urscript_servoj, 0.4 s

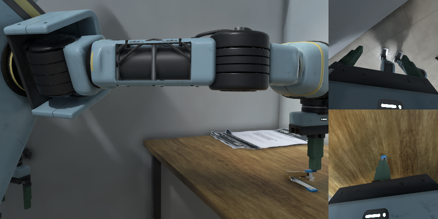R joints -37 96 65 72 -89 86 123, 425 -688 816, -3 -4 -100, -69 72 0, 0. L joints 35 32 -38 127 26 -105 50, 317 191 595, 0 0 -100, 0 -100 0, 110. Torso joints 307. Camera -429 -737 1055, 88 45 -14, 46 -89 0
servoj([-0.6490, 1.6682, 1.1337, 1.2501, -1.5515, 1.5072, 2.1446]) # right
rq_move(255) # right
servoj([0.6054, 0.5581, -0.6606, 2.2149, 0.4624, -1.8361, 0.8649]) # left
rq_move(0) # left
set_torso([0.307])

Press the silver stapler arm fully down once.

servoj([-0.6213, 1.6724, 1.1429, 1.2542, -1.5604, 1.5452, 2.1515]) # right
rq_move(254) # right
